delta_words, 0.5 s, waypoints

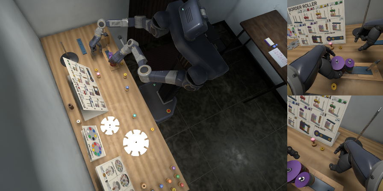R -221 1291 845, 23 91 -35, -84 0 -55, 25, tips 14 19 124, 15 75 126, 7 44 74, -10 40 66, -22 39 60. L -90 1283 797, -32 91 28, 66 0 75, 43, tips 15 -7 124, 15 -86 126, 6 -44 72, -10 -40 62, -21 -39 57. Base. Camera 1393, 12 93 35, 99 -13 0

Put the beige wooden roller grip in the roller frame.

R right 0 close 1t500501500i500500500m500500500r500500500l500500500 L right 1 up 22 away 1t500499500i500500500m500500502r500500504l501500503 B500500500
